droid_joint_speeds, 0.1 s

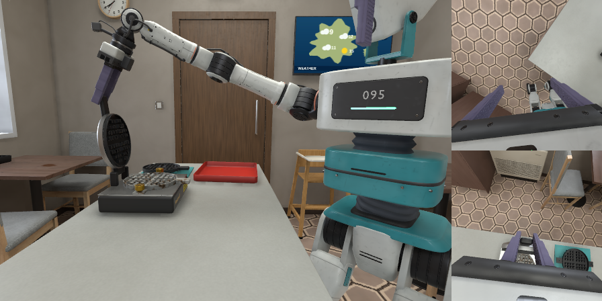R joints 122 44 -107 27 -96 89 -159, 586 -637 324, 32 -30 -90, -68 -73 0, 32. L joints 130 21 -95 62 -60 115 -134, 475 156 387, 0 0 -100, 0 -100 0, 128. Torso joints 333. Base. Camera 829 217 290, -67 -73 -15, -74 67 1

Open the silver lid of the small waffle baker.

[-0.08, -0.04, 0.01, -0.12, -0.01, -0.17, -0.07, 0.77, 0.00, -0.01, 0.00, -0.01, 0.00, 0.00, 0.00, 0.00, 0.000, 0.000, 0.000, 0.00]
